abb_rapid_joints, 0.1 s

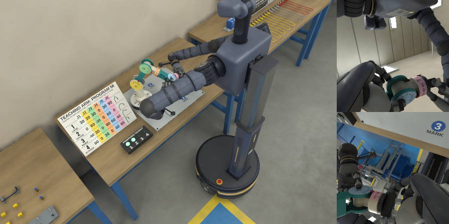R joints 55 -6 -74 37 136 -107 80, 380 143 1093, -68 46 56, -56 17 -81, 32, tips 16 14 125, 18 76 125, 6 45 63, -10 42 56, -22 42 51. L joints 57 71 -120 100 -141 -95 145, 362 236 1120, 70 -70 17, 51 32 -80, 22, tips 22 -22 124, 14 -74 125, 6 -45 62, -10 -43 56, -22 -42 51. Torso joints 850. Base. Camera -571 951 2232, 52 -38 -77, -67 -74 -9
T_ROB_R: MoveAbsJ [55.1,-6.3,-73.9,37.1,135.9,-106.7,80.4], vmax, fine, tool0;
T_ROB_R: g_MoveTo 31.5;
T_ROB_R: Set_thumb [15.9,13.8,124.7];
T_ROB_R: Set_index [18.2,76.0,125.5];
T_ROB_R: Set_middle [6.3,44.6,63.0];
T_ROB_R: Set_ring [-9.7,42.0,56.2];
T_ROB_R: Set_little [-21.9,41.7,50.6];
T_ROB_L: MoveAbsJ [56.6,71.1,-119.5,99.6,-141.1,-95.2,144.9], vmax, fine, tool0;
T_ROB_L: g_MoveTo 22.2;
T_ROB_L: Set_thumb [21.5,-22.2,123.8];
T_ROB_L: Set_index [14.3,-73.9,125.3];
T_ROB_L: Set_middle [6.3,-44.8,62.5];
T_ROB_L: Set_ring [-10.4,-42.9,55.6];
T_ROB_L: Set_little [-22.0,-41.7,50.6];
Set_torso [850.3];
Set_base [0.0,0.0,0.0];

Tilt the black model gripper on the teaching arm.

T_ROB_R: MoveAbsJ [55.1,-6.8,-73.6,36.0,136.3,-107.1,80.4], vmax, fine, tool0;
T_ROB_R: g_MoveTo 16.6;
T_ROB_R: Set_thumb [19.3,49.5,115.6];
T_ROB_R: Set_index [19.9,41.7,114.2];
T_ROB_R: Set_middle [6.3,44.7,62.9];
T_ROB_R: Set_ring [-9.7,42.2,56.1];
T_ROB_R: Set_little [-21.2,40.9,51.1];
T_ROB_L: MoveAbsJ [56.5,70.9,-119.4,99.3,-141.0,-95.6,144.8], vmax, fine, tool0;
T_ROB_L: g_MoveTo 7.2;
T_ROB_L: Set_thumb [20.4,-54.1,112.8];
T_ROB_L: Set_index [20.2,-38.8,113.1];
T_ROB_L: Set_middle [6.3,-44.8,62.4];
T_ROB_L: Set_ring [-10.1,-42.3,55.8];
T_ROB_L: Set_little [-21.6,-41.7,50.5];
